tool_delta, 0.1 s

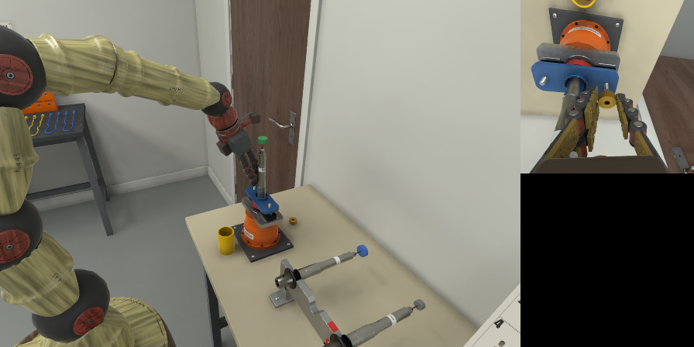R -18 469 781, 32 91 24, -59 0 80, 26. Camera 1506, 1 51 86, 100 -2 0

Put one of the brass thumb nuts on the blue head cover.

R502500506500500500490
